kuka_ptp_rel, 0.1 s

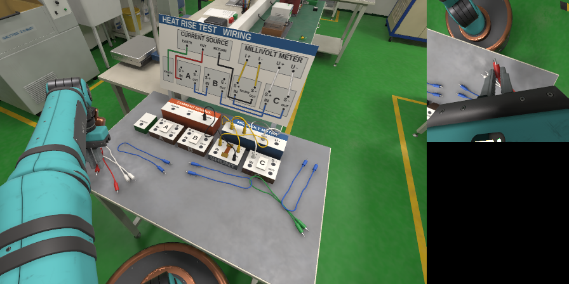R joints -39 -13 116 6 96 20, 344 260 943, -32 -11 -94, -33 95 -1, 12. Camera 67 -167 1484, 64 13 -76, 21 -98 2

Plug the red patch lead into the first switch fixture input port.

PTP_REL {A1 -1.33, A2 -0.69, A3 -2.54, A4 -1.14, A5 -0.14, A6 2.48}
GRIP(0.0)
